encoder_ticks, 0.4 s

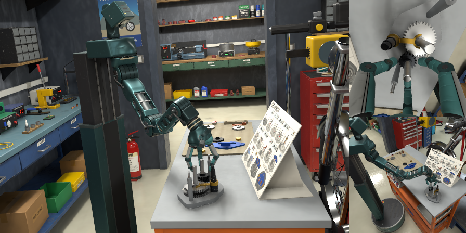R joints 28 48 76 20 -89 154, 602 -242 97, 0 -1 -100, -100 -6 0, 53, tips 0 -35 153, 30 17 153, -30 17 152. Torso joints 658. Base. Camera 1264 -1413 633, -53 81 -24, 85 53 -9
2372,2594,2914,2273,1039,3796,53,0,-35,153,30,17,153,-30,17,152,658,0,0,2048

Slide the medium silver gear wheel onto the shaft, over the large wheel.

2355,2638,2980,2272,933,3838,53,0,-34,153,30,17,152,-31,17,153,658,0,0,2048
